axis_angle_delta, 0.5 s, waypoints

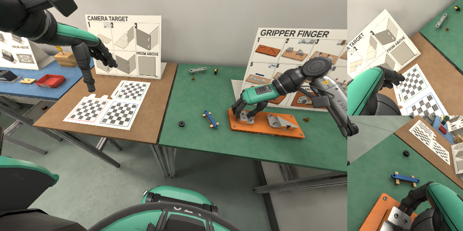R 465 -205 44, -3 0 -100, -1 100 0, 22, tips 16 27 124, 24 64 126, 6 65 125, -10 43 56, -22 42 51. L 396 270 232, 0 0 -100, -100 0 0, 96, tips 15 12 123, 21 -106 124, 4 -106 125, -13 -107 122, -28 -104 102. Base. Camera 140 14 422, 59 12 -80, 17 -99 -2

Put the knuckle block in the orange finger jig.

right position: -0.1 0.0 -0.6; gripper: 1.8; thumb: 0.0 0.1 0.0; middle: 0.0 0.0 0.0; ring: 0.0 0.0 0.0; little: 0.1 -0.1 0.1
left position: 0.0 0.0 0.0
base: 0.0 0.0 0.0
